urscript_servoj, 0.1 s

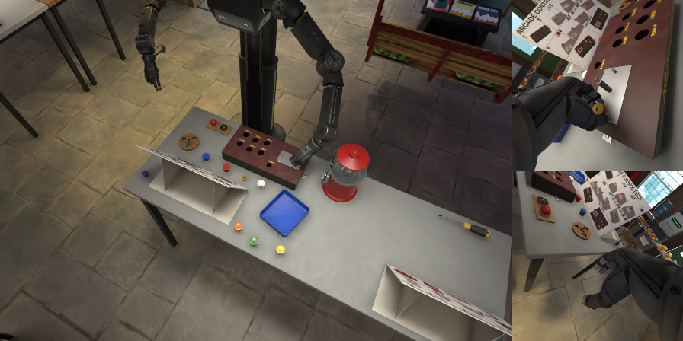R joints -12 63 -12 115 66 -45 -18, 396 -298 953, 0 0 -100, 76 65 0, 50, tips 13 8 104, 20 71 106, 5 71 105, -8 34 56, -18 33 50. L joints 14 61 -31 56 114 -50 -82, 435 506 874, 0 1 -100, -76 65 0, 17, tips 17 -27 104, 20 -56 105, 5 -57 104, -8 -35 47, -18 -35 43. Torso joints 880. Base. Camera 1252 721 2090, -47 -25 -84, -48 88 0
servoj([-0.2172, 1.1030, -0.2023, 2.0077, 1.1508, -0.7816, -0.3074]) # right
rq_move(98) # right
set_thumb([0.013, 0.008, 0.104]) # right
set_index([0.020, 0.071, 0.106]) # right
set_middle([0.005, 0.071, 0.105]) # right
set_ring([-0.008, 0.034, 0.056]) # right
set_little([-0.018, 0.033, 0.050]) # right
servoj([0.2512, 1.0597, -0.5383, 0.9765, 1.9887, -0.8763, -1.4375]) # left
rq_move(201) # left
set_thumb([0.017, -0.027, 0.104]) # left
set_index([0.020, -0.056, 0.105]) # left
set_middle([0.005, -0.057, 0.104]) # left
set_ring([-0.008, -0.035, 0.047]) # left
set_little([-0.018, -0.035, 0.043]) # left
set_torso([0.880])
set_base([0.000, 0.000, 0.0000])

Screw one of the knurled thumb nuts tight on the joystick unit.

rq_move(96) # right
set_thumb([0.013, 0.007, 0.105]) # right
set_middle([0.005, 0.070, 0.105]) # right
servoj([0.3366, 1.0069, -0.5308, 0.8520, 1.9768, -1.0381, -1.6108]) # left
set_thumb([0.017, -0.025, 0.104]) # left
set_ring([-0.008, -0.034, 0.048]) # left
set_little([-0.018, -0.034, 0.044]) # left
set_base([0.000, 0.000, 0.0008])
